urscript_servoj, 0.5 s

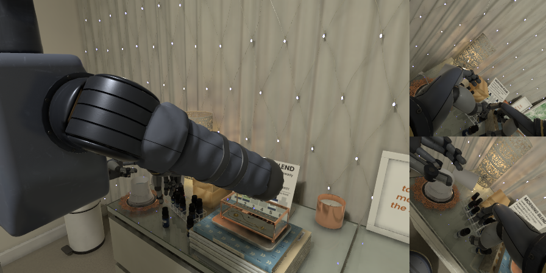R joints 58 24 -92 124 20 -89 83, 392 13 117, 0 0 -100, 96 28 0, 35, tips 15 22 125, 24 72 126, 6 72 126, -10 40 66, -22 39 60. L joints 49 67 -115 127 103 60 35, 395 143 189, 44 -90 -5, -90 -44 0, 50, tips 15 -14 124, 24 -79 126, 7 -79 126, -10 -40 66, -21 -39 59. Torso joints 751. Base. Camera -145 -527 545, 78 55 -28, 57 -82 -1
servoj([1.0098, 0.4172, -1.6078, 2.1701, 0.3530, -1.5557, 1.4402]) # right
rq_move(162) # right
set_thumb([0.015, 0.022, 0.125]) # right
set_index([0.024, 0.072, 0.126]) # right
set_middle([0.006, 0.072, 0.126]) # right
set_ring([-0.010, 0.040, 0.066]) # right
set_little([-0.022, 0.039, 0.060]) # right
servoj([0.8545, 1.1705, -2.0030, 2.2177, 1.7918, 1.0514, 0.6092]) # left
rq_move(122) # left
set_thumb([0.015, -0.014, 0.124]) # left
set_index([0.024, -0.079, 0.126]) # left
set_middle([0.007, -0.079, 0.126]) # left
set_ring([-0.010, -0.040, 0.066]) # left
set_little([-0.021, -0.039, 0.059]) # left
set_torso([0.751])
set_base([0.000, 0.000, 0.0000])

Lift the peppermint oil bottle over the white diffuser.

servoj([0.9963, 0.4146, -1.6170, 2.1550, 0.3385, -1.5508, 1.4443]) # right
set_index([0.024, 0.071, 0.126]) # right
set_middle([0.006, 0.071, 0.126]) # right
set_little([-0.021, 0.039, 0.060]) # right
servoj([0.8550, 1.1705, -2.0028, 2.2182, 1.7926, 1.0512, 0.6084]) # left
set_ring([-0.010, -0.040, 0.065]) # left
set_little([-0.021, -0.039, 0.060]) # left
set_base([0.000, 0.000, 0.0004])
